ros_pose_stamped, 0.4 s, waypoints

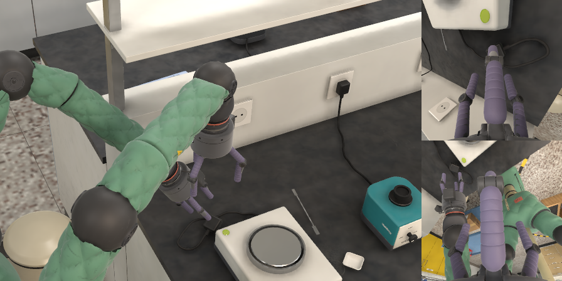R 495 11 351, 0 0 -100, 0 -100 0, 102. L 563 159 98, 52 -11 -85, -79 -44 -43, 57. Camera -19 -892 1351, 37 66 -65, 89 -46 4
right_pose: {position: {x: 0.4949, y: 0.0110, z: 0.3510}, orientation: {x: 1.000, y: 0.000, z: -0.001, w: 0.001}}
right_gripper: {position: 0.1019}
left_pose: {position: {x: 0.5632, y: 0.1589, z: 0.0979}, orientation: {x: -0.808, y: 0.520, z: -0.259, w: 0.099}}
left_gripper: {position: 0.0572}

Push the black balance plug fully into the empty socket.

right_pose: {position: {x: 0.4951, y: 0.0107, z: 0.3376}, orientation: {x: 1.000, y: 0.000, z: -0.001, w: 0.000}}
right_gripper: {position: 0.1020}
left_pose: {position: {x: 0.5631, y: 0.1587, z: 0.0845}, orientation: {x: -0.808, y: 0.519, z: -0.259, w: 0.100}}
